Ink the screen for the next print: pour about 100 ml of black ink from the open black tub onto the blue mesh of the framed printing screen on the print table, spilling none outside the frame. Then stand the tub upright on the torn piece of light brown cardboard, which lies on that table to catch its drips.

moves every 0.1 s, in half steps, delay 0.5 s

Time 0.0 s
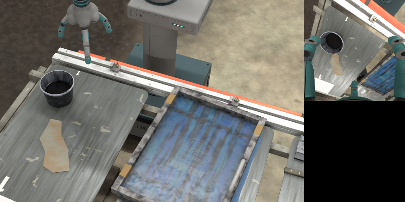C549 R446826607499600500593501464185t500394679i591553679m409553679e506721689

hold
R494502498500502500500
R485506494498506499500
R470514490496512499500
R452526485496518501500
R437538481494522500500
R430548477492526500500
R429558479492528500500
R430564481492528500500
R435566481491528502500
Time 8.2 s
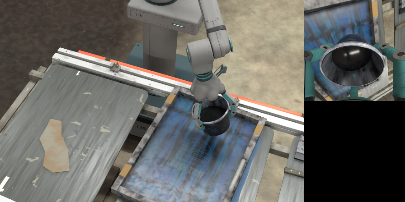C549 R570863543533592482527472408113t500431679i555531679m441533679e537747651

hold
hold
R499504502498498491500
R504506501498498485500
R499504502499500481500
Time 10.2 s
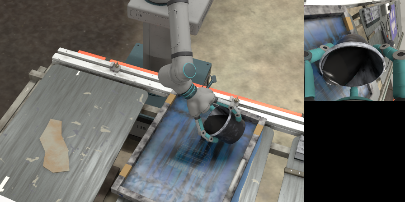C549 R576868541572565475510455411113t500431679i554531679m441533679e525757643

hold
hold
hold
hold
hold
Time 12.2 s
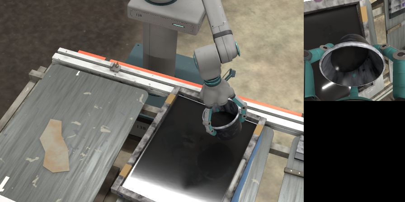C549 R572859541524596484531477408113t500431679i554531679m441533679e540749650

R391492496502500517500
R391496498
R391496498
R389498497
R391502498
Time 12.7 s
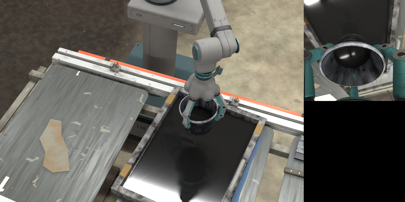C549 R542853540495599488536490407113t500431679i554531679m441533679e537747650

R391500498
R391496498
R391498496
R389502495
R391500498
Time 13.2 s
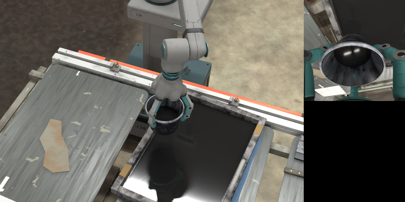C549 R511853540493599489536492407113t500431679i554531679m441533679e525746649

R395496499
R395494499
R391498498
R391502498
R393506498
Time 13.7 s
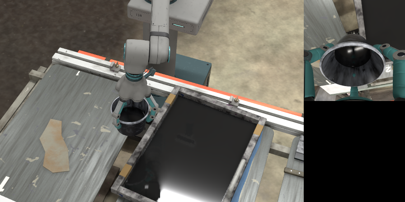C549 R481853539493599489536492407113t500431679i554531679m441533679e513749646

R393510498
R390514500
R390518500
R395524499
R405530498
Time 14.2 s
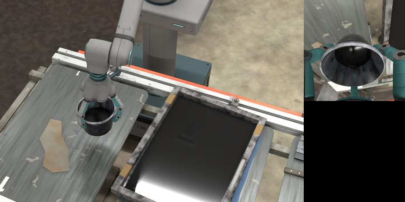C549 R453854539493599489536492407113t500431679i554531679m441533679e500756642

R418536499
R440542499
R463542498
R482532497
R492518498
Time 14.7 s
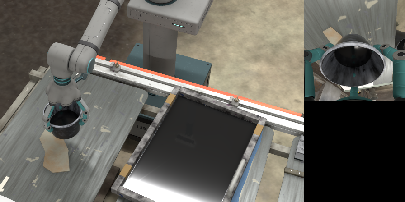C549 R424861539493599489536492407113t500431679i554531679m441533679e485774637

R496506499
hold
hold
hold
hold
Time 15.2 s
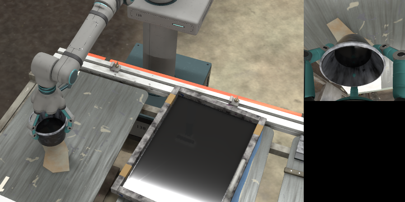C549 R414872538493599489536492407113t500431679i554531679m441533679e480787634

hold
hold
hold
hold
R500498500
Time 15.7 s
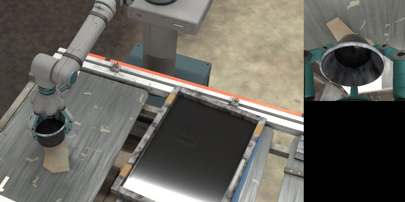C549 R414872539493599489536492407113t500431679i554531679m442533679e480786634

R500504500
R502512501
R501520502502500501500
R501526502
R499526502
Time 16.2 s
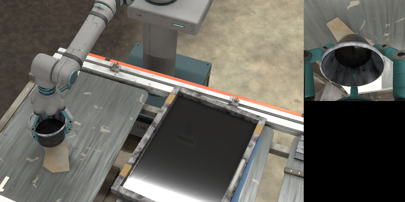C549 R414872539493599489536492407113t500431679i554531679m442533679e480787634

R499524502
R500518500
R500512500
R500506500
R502502501
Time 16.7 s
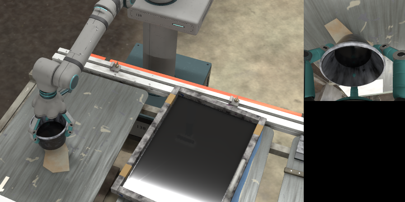C549 R414878539493599490536493407113t500431679i554531679m442533679e480790634

R502502501
hold
hold
hold
hold
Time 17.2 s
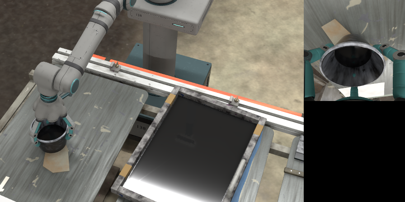C549 R414881539492599489536493407113t500431679i554531679m442533679e480791634

hold
hold
hold
R500502500t500515499i481488496m521488497
Rt500504500i495497500m505497500
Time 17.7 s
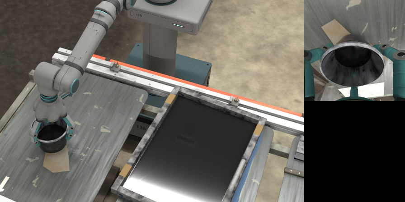C549 R414882539492599489536493407113t500431679i554531679m442533679e480791634

Rt500499500i501501500m499501500
Rt500497500i503502500m497502500
Rt500494500i507504500m495503500
Rt500480500i521512500m484510500
Rt500473500i528516500m476514500
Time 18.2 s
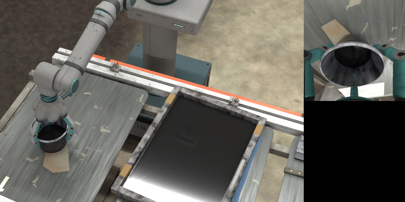C549 R414881539492599489536493407115t500430679i555532679m441533679e480791634

Rt500475500i526515500m475515500
R498492499i517509499
R498482501t500494500
R499470502t500497500
R500458500t500499500
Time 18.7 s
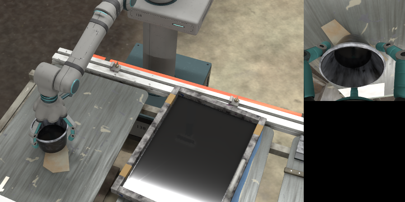C549 R414882539492599489536493407157t500409679i575543680m424543680e480791634

R500438500
R499426502
R502418507
R508418517
R514422526
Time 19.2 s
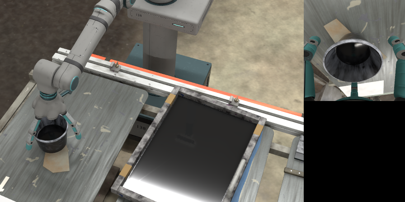C549 R414876539492599489536493407185t500394679i592553679m408553679e480788634

R520432534
R526440544
R529446553
R530458551
R527468545
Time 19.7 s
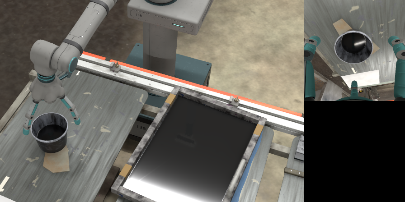C549 R416852543492599489536492407185t500394679i592553679m408553679e482772639

R520480532
R514488518
R508496508
hold
hold
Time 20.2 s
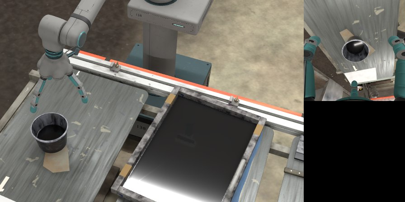C549 R424840556492599489536492407185t500394679i592553679m408553679e489750651

hold
hold
hold
hold
hold
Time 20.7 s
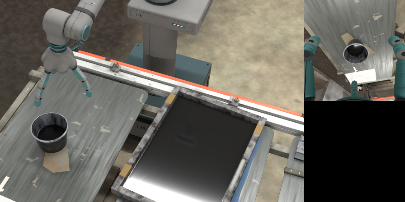C549 R425839558492599489536493407185t500394679i592553679m408553679e490747653

hold
hold
hold
hold
hold
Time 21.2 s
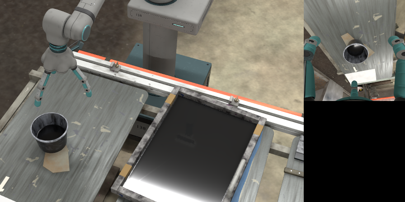C549 R425839558492599489536493407185t500394679i592553679m408553679e490747653

hold
hold
hold
hold
hold
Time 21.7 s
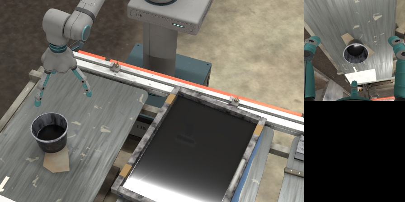C549 R425839558492599489536493407185t500394679i592553679m408553679e490747653

hold
hold
hold
hold
hold
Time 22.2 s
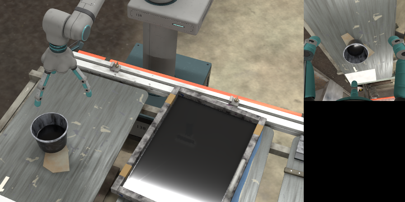C549 R425839558492599489536493407185t500394679i592553679m408553679e490747653

done
